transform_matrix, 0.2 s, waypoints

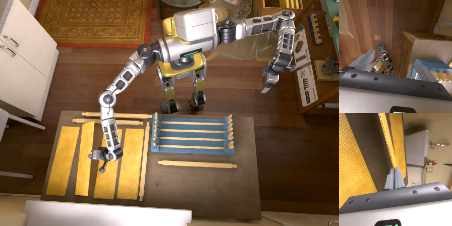R 404 -692 105, -26 -80 -54, -12 -53 84, 2. L 328 360 251, 0 0 -100, 87 -50 0, 110. Base. Camera 701 -254 1293, -33 6 -94, 29 96 -5
right matrix: 0.959 -0.115 -0.259 0.404 -0.280 -0.525 -0.804 -0.692 -0.043 0.843 -0.536 0.105; gripper: 0.002
left matrix: 0.498 0.867 0.000 0.328 0.867 -0.498 -0.001 0.360 -0.001 0.000 -1.000 0.251; gripper: 0.110
base: 0.000 0.000 0.000

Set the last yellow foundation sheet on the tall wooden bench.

right matrix: 0.941 -0.166 -0.295 0.400 -0.339 -0.478 -0.810 -0.717 -0.007 0.862 -0.506 0.081; gripper: 0.000
left matrix: 0.498 0.867 -0.001 0.328 0.867 -0.498 -0.001 0.360 -0.001 -0.001 -1.000 0.250
